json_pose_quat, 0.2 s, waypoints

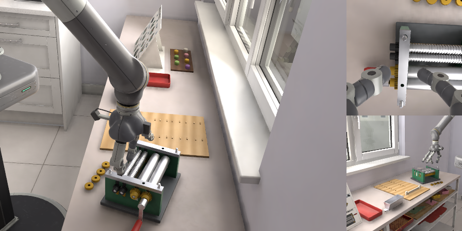R 555 68 185, 0 0 -100, -16 99 0, 40, tips 0 -33 176, 30 125 157, 0 30 178, -30 125 157. Base. Camera 961 -597 858, -32 78 -54, 89 44 10
{"arm": {"position": [0.555, 0.068, 0.185], "rotation": [0.002, 0.080, -0.997, 0.000], "gripper": 0.040, "thumb": [0.000, -0.033, 0.176], "index": [0.030, 0.125, 0.157], "middle": [0.000, 0.030, 0.178], "ring": [-0.030, 0.125, 0.157]}, "base": [0.000, 0.000, 0.000]}

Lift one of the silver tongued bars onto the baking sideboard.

{"arm": {"position": [0.554, 0.068, 0.185], "rotation": [0.001, 0.082, -0.997, 0.000], "gripper": 0.041, "thumb": [0.000, -0.035, 0.177], "index": [0.030, 0.124, 0.158], "middle": [0.000, 0.032, 0.179], "ring": [-0.030, 0.124, 0.158]}}
